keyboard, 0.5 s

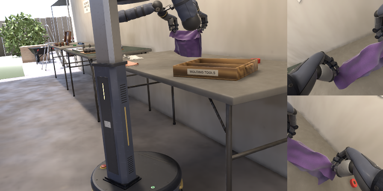R 354 57 1835, 9 97 22, 65 -22 72, 0, tips 17 43 123, 22 57 126, 4 56 125, -12 50 121, -27 52 109. L 213 59 1963, 19 97 12, -65 22 -72, 0, tips 17 -43 122, 22 -57 125, 4 -54 124, -13 -51 122, -28 -53 109. Base. Camera 1086, -2 25 97, 100 8 0

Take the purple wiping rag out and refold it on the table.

R> a7 f27 w7 k3 e4 j2 L> a1 f26 w18 k3 e3 j3
